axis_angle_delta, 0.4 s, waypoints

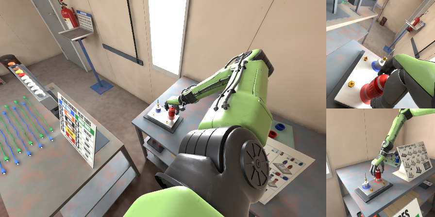R 372 -509 938, 0 0 -100, 100 -2 0, 55, tips 15 12 124, 24 82 125, 6 82 125, -10 40 66. Base. Head -52 50. Camera 97 -61 1586, 40 -51 -77, -79 -61 0

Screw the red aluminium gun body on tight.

position: 0.0 0.0 0.3; rotation: 0.01 0.00 1.00 7.3; gripper: 5.5; thumb: -0.1 0.0 0.0; index: 0.0 0.0 0.0; middle: 0.0 0.0 0.0; ring: 0.0 0.0 -0.1
base: 0.0 0.0 0.1
